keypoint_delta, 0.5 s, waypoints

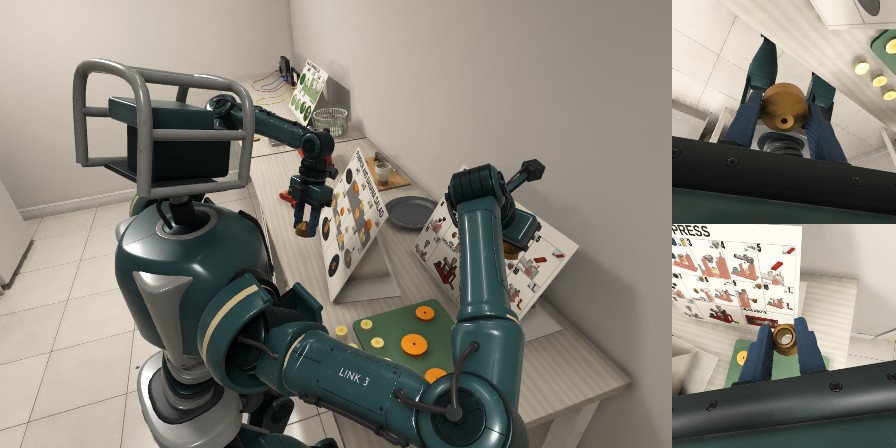R 285 433 577, 51 74 43, 64 0 -77, 22. L -107 563 836, -22 95 -21, 67 -1 -74, 44. Base. Camera 785, -3 55 83, 100 5 0

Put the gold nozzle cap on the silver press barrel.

R500500501505500492495500504 L500500500496499505504499496 B508546497
